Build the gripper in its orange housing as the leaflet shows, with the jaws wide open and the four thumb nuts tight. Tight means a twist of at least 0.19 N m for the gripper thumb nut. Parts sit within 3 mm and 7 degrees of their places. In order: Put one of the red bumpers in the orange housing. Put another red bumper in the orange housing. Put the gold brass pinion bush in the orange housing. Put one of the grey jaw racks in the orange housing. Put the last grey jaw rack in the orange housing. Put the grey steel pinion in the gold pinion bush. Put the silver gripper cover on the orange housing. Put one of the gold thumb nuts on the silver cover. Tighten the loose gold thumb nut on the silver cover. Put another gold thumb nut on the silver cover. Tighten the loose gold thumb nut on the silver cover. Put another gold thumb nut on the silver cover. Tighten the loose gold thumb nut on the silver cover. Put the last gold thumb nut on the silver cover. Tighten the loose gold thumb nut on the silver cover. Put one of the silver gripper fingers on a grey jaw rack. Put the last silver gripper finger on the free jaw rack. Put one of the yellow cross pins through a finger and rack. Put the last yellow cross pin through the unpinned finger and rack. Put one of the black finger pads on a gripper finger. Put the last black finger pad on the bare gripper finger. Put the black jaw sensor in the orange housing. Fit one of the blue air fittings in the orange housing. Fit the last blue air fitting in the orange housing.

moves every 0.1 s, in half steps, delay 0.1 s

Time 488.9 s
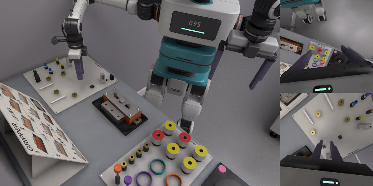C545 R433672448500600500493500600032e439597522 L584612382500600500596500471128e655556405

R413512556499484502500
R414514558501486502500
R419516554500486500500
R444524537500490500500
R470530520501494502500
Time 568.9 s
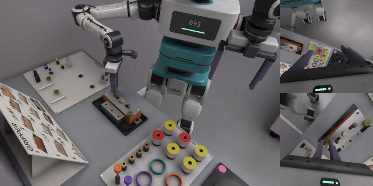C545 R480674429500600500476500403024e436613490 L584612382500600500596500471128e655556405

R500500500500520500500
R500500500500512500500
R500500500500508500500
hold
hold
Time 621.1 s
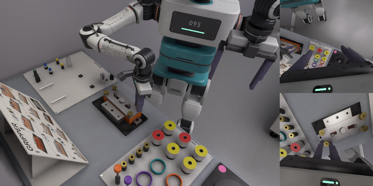C545 R509673399500600500476500597024e454616448 L584612382500600500596500471128e655556405

hold
hold
R500500500500544500500
R500500500500590500500
R500500500500608500500
R499500498500608500500
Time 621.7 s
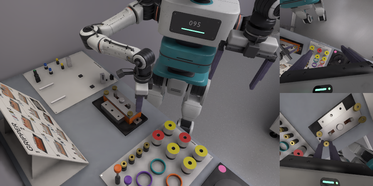C545 R509673399500600500509500600024e454618449 L584612382500600500596500471128e655556405

R499500498500608500500
R499500498500610500500e502506499
R499500498500610500500e499492498
R499500498500608500500e496484499
R499500498500608500500
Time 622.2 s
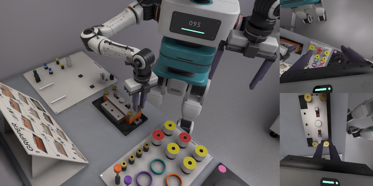C545 R509673399500600501590500544024e454619449 L584612382500600500596500471128e655556405

R499500498500610500500
R499500498500610500500
R499500498500610500500
R499500498500610500500e498492501
R499500498500608500500e496482499
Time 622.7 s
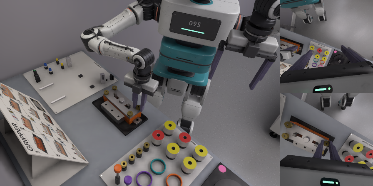C545 R509673399500600500584500446024e454621449 L584612382500600500596500471128e655556405

R499500498500608500500
R499500498500610500500
R499500498500610500500e501508502
R499500498500604500510
R499500498500576500508
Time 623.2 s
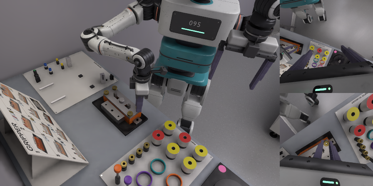C545 R509673399501600500497500400024e454620449 L584612382500600500596500471128e655556405

R499500498500546500500
R499500498500522500500
hold
hold
hold
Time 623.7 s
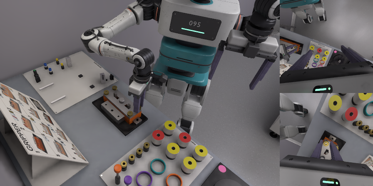C545 R509673399500600500458500409032e455622449 L584612382500600500596500471128e655556405

hold
R500500500500454500500
R500500500500408500500
R498500501500392500500e496484499
R501500502500390500500
R501500502500390500500
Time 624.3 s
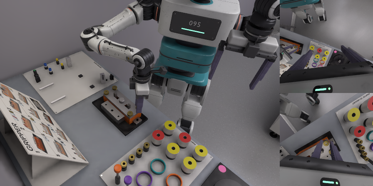C545 R509673399500600500521500402032e454620449 L584612382500600500596500471128e655556405

R500500500500392500500
R500500500500392500500
R500500500500390500500e498488499
R500500500500390500500
R498500501500392500500
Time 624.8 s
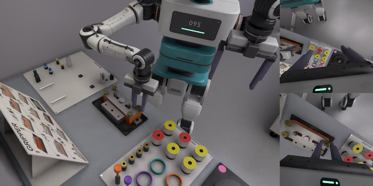C545 R509673399500600500595500468032e453617449 L584612382500600500596500471128e655556405

R498500501501392502500
R500500500501390502500e499486496
R502500499500390500500
R500500500500392500500
R498500501500392500500
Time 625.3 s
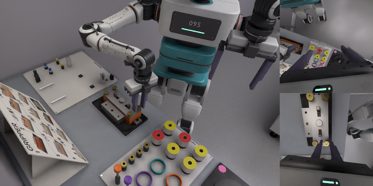C545 R509673399500600500577500564032e453614448 L584612382500600500596500471128e655556405

R500500500500392500500
R500500500500390500500
R500500500500390500500e496486501
R500500500500392500500
R500500500500392500500
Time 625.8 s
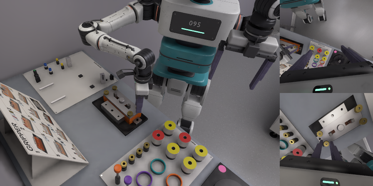C545 R509673399499600500485500599032e453612448 L584612382500600500596500471128e655556405

R500500500500390500500
R500500500500390500500
R500500500499392498500
R500500500499392498500
R500500500500390500500e498490501
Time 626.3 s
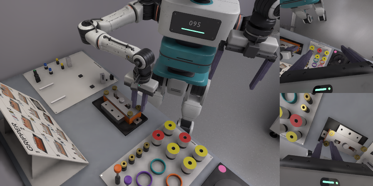C545 R509673399500600500408500538032e452611449 L584612382500600500596500471128e655556405

R500500500500390500500
R501498498500392500500
R500500500500398500468
R500500500500436500500
R500500500500478500500
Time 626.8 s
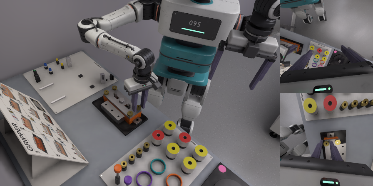C545 R509673399500600500416500445028e452609448 L584612382500600500596500471128e655556405

hold
R499500498500508500500
R499500498500546500500e498494501
R499500498498586501500
R499500498498604501500
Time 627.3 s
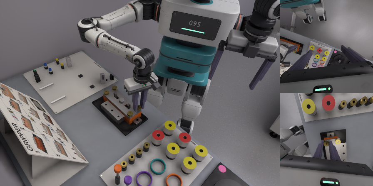C545 R509673399500600500408500462024e452609448 L584612382500600500596500471128e655556405

R499500498500608500500
R499500498500608500500
R500500500500606500500
R500500500500606500500
R500500500500608500500e500500500
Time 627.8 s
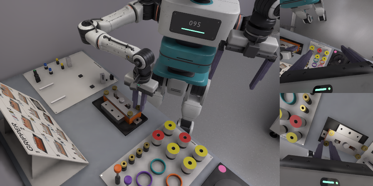C545 R509673399500600500418500558024e452611449 L584612382500600500596500471128e655556405

R500500500500608500500
R500500500501608502500
R500500500501608502500
R500500500500606500500
R500500500500606500500
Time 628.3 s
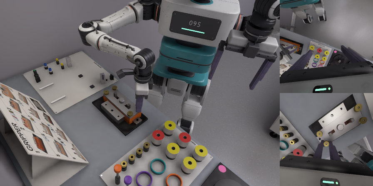C545 R509673399499600500506500600024e453613448 L584612382500600500596500471128e655556405

R500500500500608500500e500502500
R499500498500608500500
R499500498500608500500
R499500498500608500500
R499500498500606500500
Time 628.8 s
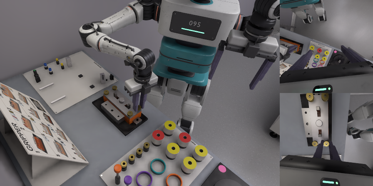C545 R509673399500600501588500548024e453615448 L584612382500600500596500471128e655556405

R499500498500606500500
R499500498500608500500e502504499
R499500498500608500500
R499500498500608500500
R499500498500608500500
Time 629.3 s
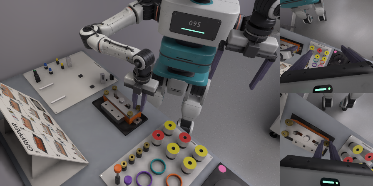C545 R509673399500600501587500451024e454617448 L584612382500600500596500471128e655556405

R499500498500608500500
R499500498500606500500e501506502
R499500498498606501500
R499500498500608500500
R499500498500602500510
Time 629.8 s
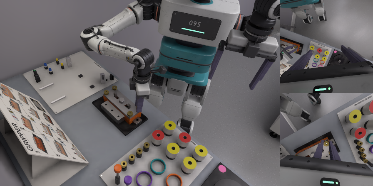C545 R509673399501600500505500400024e454620449 L584612382500600500596500471128e655556405

R499500498500576500508
R499500498500546500500
R499500498500522500500
hold
hold
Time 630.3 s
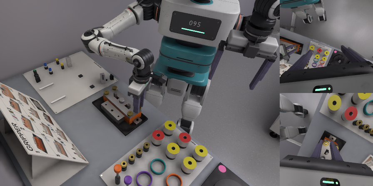C545 R509673399501600500456500410032e455622449 L584612382500600500596500471128e655556405

hold
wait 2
R500500500498456501500e496488499
R500500500498414501500
R499500502500400500500
R501500502502398499500
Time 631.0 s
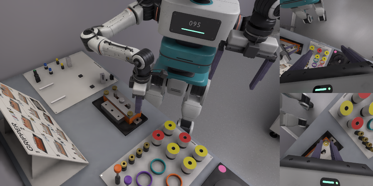C545 R509673399501600500495500400032e454620449 L584612382500600500596500471128e655556405

R500500500500398500500
R499500498500398500500
R500500500500398500500e496482499
R500500500500398500500
R500498500500398500500
